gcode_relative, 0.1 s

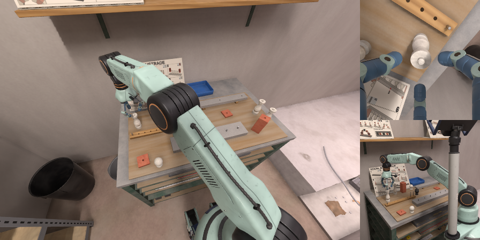R 568 324 165, -1 -1 -100, -3 100 -1, 54, tips 0 -35 147, 30 17 146, -30 17 147. Base. Head -14 50. Camera 48 192 646, 62 -16 -77, -24 -97 0

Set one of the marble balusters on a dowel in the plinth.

G91 G1 X-0.2 Y1.3 Z-11.5 A0.0 B0.0 C0.0 S53.8
